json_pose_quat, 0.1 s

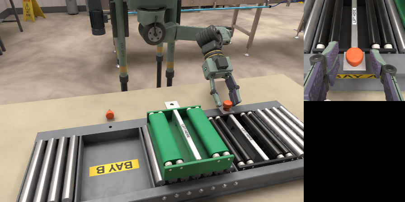R 711 147 907, 82 0 -58, 0 -100 0, 50. Base. Camera 1212 -212 1307, -79 17 -58, 21 98 1
{"arm": {"position": [0.711, 0.147, 0.907], "rotation": [0.001, -0.888, 0.001, -0.460], "gripper": 0.050}, "base": [0.000, 0.000, 0.000]}

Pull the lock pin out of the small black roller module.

{"arm": {"rotation": [0.000, -0.887, 0.001, -0.462]}}
